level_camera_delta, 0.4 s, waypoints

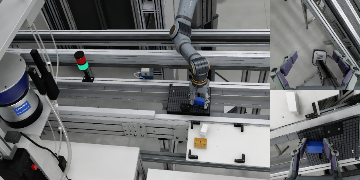R 121 1215 950, -2 100 -5, -89 1 45, 53. L 810 924 1576, 13 94 -32, -73 -13 -68, 106. Camera 1261, -11 75 66, 99 15 0

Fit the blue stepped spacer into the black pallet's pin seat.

R500486500500499500492 L500500500500500500500
